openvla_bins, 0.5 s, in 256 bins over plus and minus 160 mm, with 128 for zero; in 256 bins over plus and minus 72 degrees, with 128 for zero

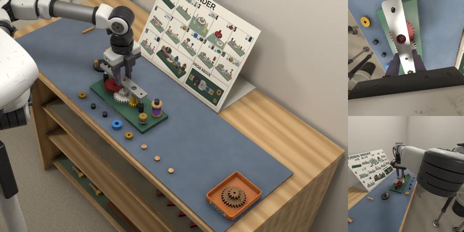R -161 -119 1676, -5 69 72, 73 -47 50, 31. Base. Camera 1235, 5 -69 -72

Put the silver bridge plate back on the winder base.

127 132 131 128 128 128 59 128 128 128
